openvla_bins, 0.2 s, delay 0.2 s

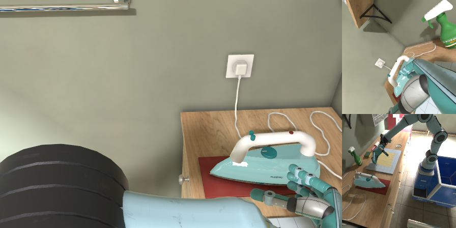R 215 139 654, -67 -29 69, 74 -19 64, 114, tips 18 -13 147, 25 124 148, 5 124 149, -15 125 145, -33 123 122. Camera 680, 0 -80 -60

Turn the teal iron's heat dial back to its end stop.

done
